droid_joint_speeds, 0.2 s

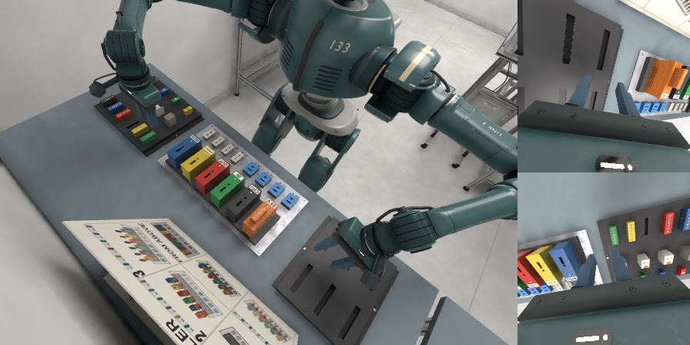R joints 97 52 -95 101 95 -90 49, 466 -244 108, 0 1 -100, 0 -100 -1, 29. L joints 88 86 -95 118 -84 61 -149, 408 330 64, 26 -33 -91, 0 -94 34, 46. Torso joints 380. Base. Camera 689 271 668, -46 -29 -84, -66 74 11

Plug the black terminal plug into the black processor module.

[-0.03, 0.45, 0.06, -0.15, -0.05, -0.09, -0.59, 0.73, 0.00, 0.00, 0.00, 0.00, 0.00, 0.00, 0.00, 0.58, 0.000, 0.000, 0.000, 0.00]
